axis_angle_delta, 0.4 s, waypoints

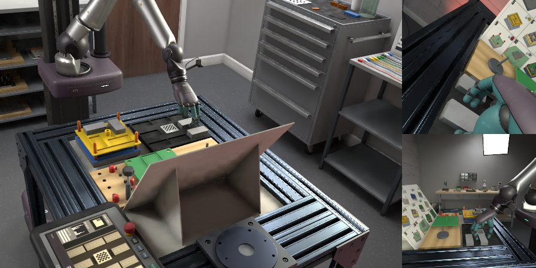R 514 264 884, 0 0 -100, 100 1 0, 44, tips 15 17 125, 23 76 126, 6 77 125, -10 40 66, -21 39 59. Base. Camera 1597 -443 1643, -69 49 -53, 53 84 9

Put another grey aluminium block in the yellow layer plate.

position: 0.0 0.0 -0.8; rotation: -0.04 -0.53 0.84 0.1; gripper: 4.4; thumb: 0.0 0.0 0.0; middle: 0.0 0.1 0.0; ring: 0.0 0.0 -0.1; little: 0.0 0.0 0.0
base: 0.0 0.0 0.0
